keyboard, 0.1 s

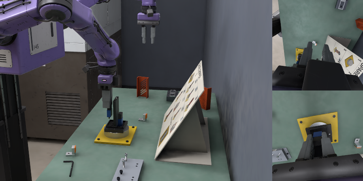R -111 457 1231, -2 100 -1, 16 1 99, 23. L 56 262 1531, -1 100 0, 99 1 -16, 28. Base. Camera 593, 0 31 95, 100 0 0

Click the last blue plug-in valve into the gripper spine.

R> d1 f2 x23
